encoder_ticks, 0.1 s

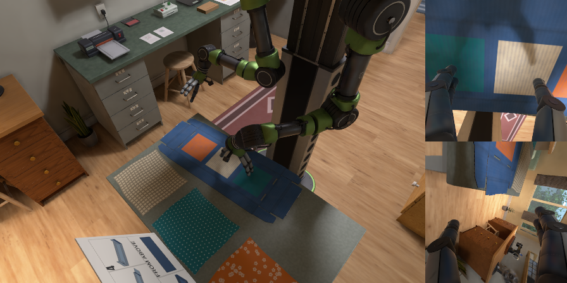R joints 80 -27 121 19 -84 -99, 273 -417 99, 84 13 -53, 46 33 82, 126, tips 0 -75 146, 12 74 147, -12 74 147. L joints -25 -11 108 34 -75 121, 372 22 47, 0 0 -100, 15 -99 0, 126, tips 0 75 145, 12 -74 147, -12 -74 147. Torso joints 718. Base. Camera 823 463 950, -39 -51 -77, -74 67 -7
2953,1737,3427,2261,1097,923,126,0,-75,146,12,74,147,-12,74,147,1769,1920,3281,2434,1193,3423,126,0,75,145,12,-74,147,-12,-74,147,718,0,0,2048

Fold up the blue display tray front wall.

2953,1738,3426,2261,1097,923,126,0,-75,146,12,74,147,-12,74,147,1769,1921,3266,2437,1205,3415,126,0,75,145,12,-74,147,-12,-74,147,718,0,0,2048
